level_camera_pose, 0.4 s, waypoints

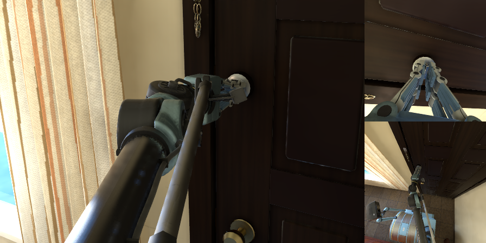R 94 285 959, 51 13 85, -8 99 -11, 9. Camera 1551, -1 34 94, 100 3 0
R524571490551513585492599489009

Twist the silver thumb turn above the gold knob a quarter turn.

R524571490552514584490599490026
